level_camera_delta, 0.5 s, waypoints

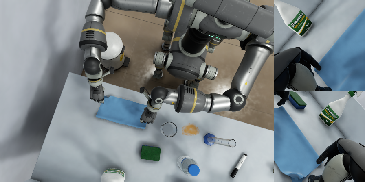R -164 974 141, 0 100 -5, 6 -5 -100, 16, tips 13 19 104, 13 59 105, 5 37 62, -9 34 56, -18 32 50. L 44 1008 51, 1 100 2, 44 -3 90, 25, tips 12 -14 105, 13 -65 106, 6 -37 62, -8 -34 56, -18 -33 50. Camera 1059, 0 99 17, 100 0 0

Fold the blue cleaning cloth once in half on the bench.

R500500500500500500499i500500500m500500500r500500500l500500500 L512526526482500509501t500500500i500500500m500500500r500500500l500500500
